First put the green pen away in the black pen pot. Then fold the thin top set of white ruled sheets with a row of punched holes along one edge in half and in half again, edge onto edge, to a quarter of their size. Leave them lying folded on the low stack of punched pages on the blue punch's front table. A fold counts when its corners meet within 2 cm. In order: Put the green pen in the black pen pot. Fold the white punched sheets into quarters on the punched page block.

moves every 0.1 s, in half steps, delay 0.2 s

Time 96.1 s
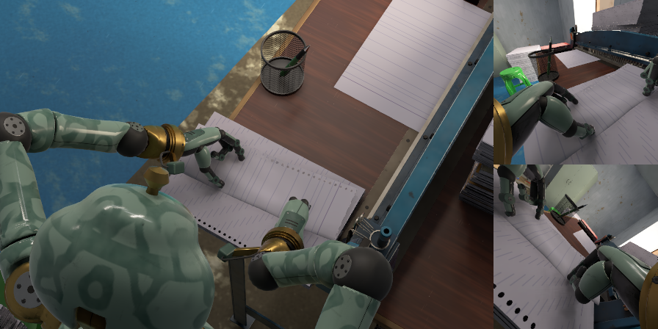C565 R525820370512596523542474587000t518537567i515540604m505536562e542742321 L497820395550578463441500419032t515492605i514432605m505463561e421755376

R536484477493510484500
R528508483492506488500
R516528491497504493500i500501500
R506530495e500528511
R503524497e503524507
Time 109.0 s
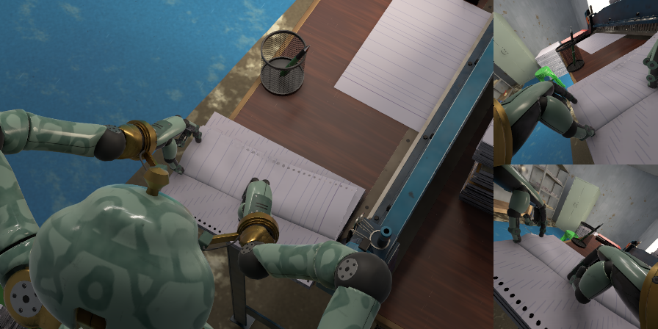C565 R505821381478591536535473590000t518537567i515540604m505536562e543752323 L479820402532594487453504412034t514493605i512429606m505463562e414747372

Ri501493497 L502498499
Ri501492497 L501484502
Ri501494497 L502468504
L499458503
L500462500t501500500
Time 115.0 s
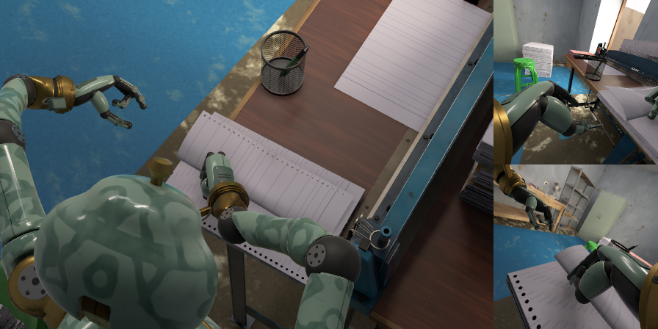C565 R485818391468591525507476597000t518537567i514540605m505536562e532752327 L455817419570557458449500414019t513483604i513438605m505464562e416760375

R497526497
R503522497
R503516497
R503518497498500501500
Ri500499500
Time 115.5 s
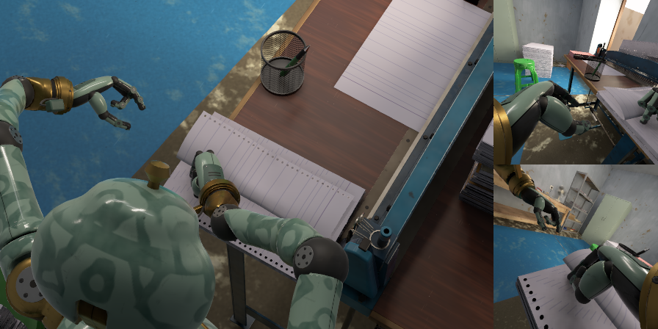C565 R482821391467591526505474596000t518537567i514541605m505536562e530756328 L454816418570557458449500414019t513483604i513438605m505464562e416760375

R502516499
R500502500
R497484499497498499500
R485476505500494500500e487486501
R471482509501488502500e482504504
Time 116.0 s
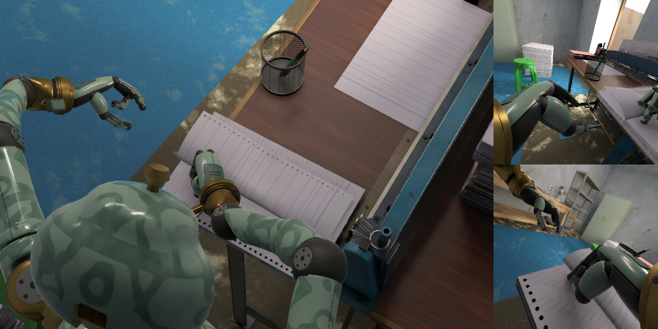C565 R482820392467591524504476597000t518537567i515540604m505536562e529754328 L455817419570557458449499414019t513483604i513438605m505464562e417761375

R474502505500490500500e481524506
R487520499502494499500
R497526497
R503520497
R502516495e496524502
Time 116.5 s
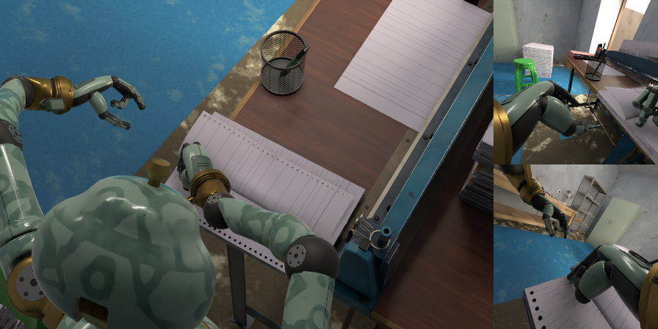C565 R477821395465591523497475597000t518537567i515539604m505536562e527758329 L454816419570557458449500414019t513483604i513438605m505464562e416760375

Ri500501500
Ri500501500
R502514499i500502501
R501496497i500501500
R501472497
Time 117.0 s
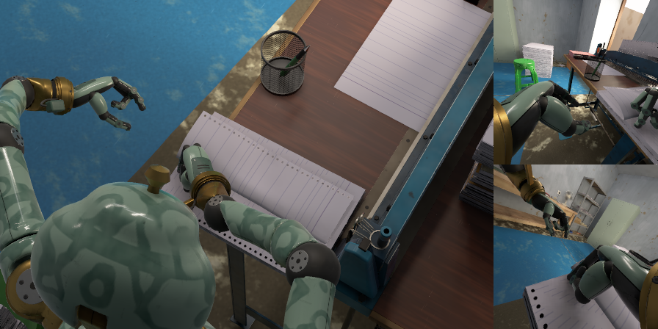C565 R477821394465591523497474597000t518537567i515539604m505536562e528760329 L455816419570557458449500414019t513483604i513438605m505464562e417761375

R501454497i499502500
R501454493i499502501
R502468490i500501501
Ri500501500
hold
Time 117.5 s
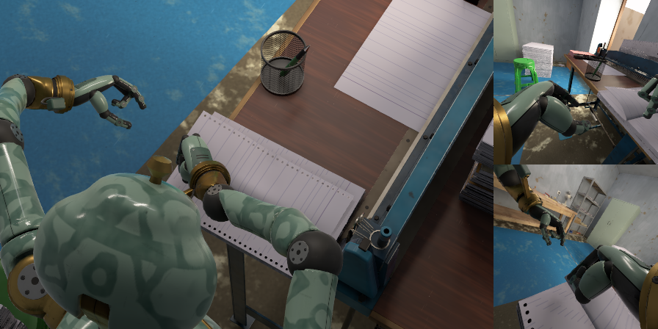C565 R477812395465591523497475597000t518537567i515540605m505536562e528751328 L455816419570557458449500414019t513483604i513438605m505464562e416760375

hold
hold
R500500496
L502496490
R501498493 L501494488
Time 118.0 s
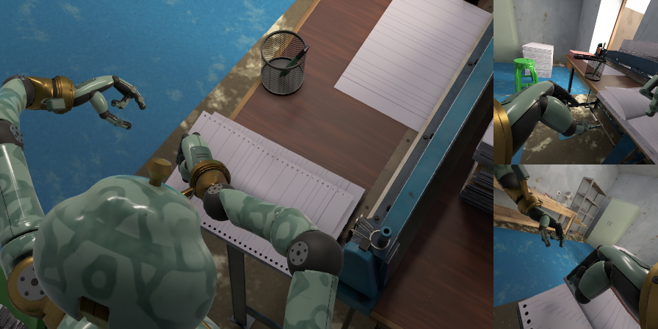C565 R477812395465591522497475597000t518537567i515538604m505536562e528751328 L455817419570557458449500414019t513483604i513438605m505464562e416760375

hold
hold
R504502498
R512504512500502500500
R520508526500506500500
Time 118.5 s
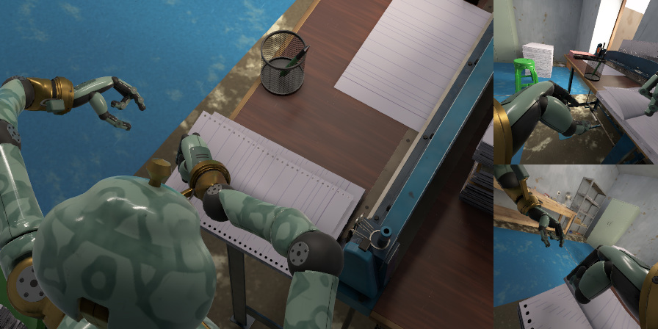C565 R477812395465591523497475597000t518537567i515538604m505536562e528750328 L455816418570557458449500414019t513483604i513438605m505464562e416759375

R520520526
R516534521503504501500e490550507
R509538511e494554505
R506536499e492542501
R502526495e493530499
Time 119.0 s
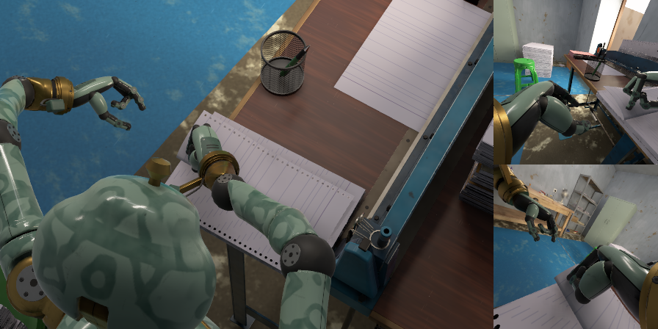C565 R481819402466591524501474597000t518537567i515538604m505536562e526759329 L455816419570557458449500414019t513483604i513438605m505464562e416759375

R501518493
Ri499504501
Ri499502501
Ri499502501
R500512496
